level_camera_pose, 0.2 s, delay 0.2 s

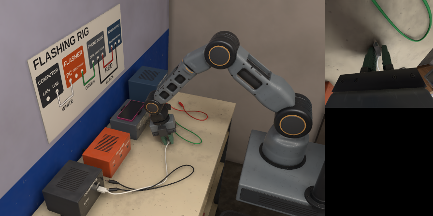R 28 851 1007, 28 96 -1, 96 -28 -4, 17. Base. Camera 871, 0 57 82, 100 0 0
R507713502528596499596472496017 B500500500

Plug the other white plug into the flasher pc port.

R507711502533594499594467496017
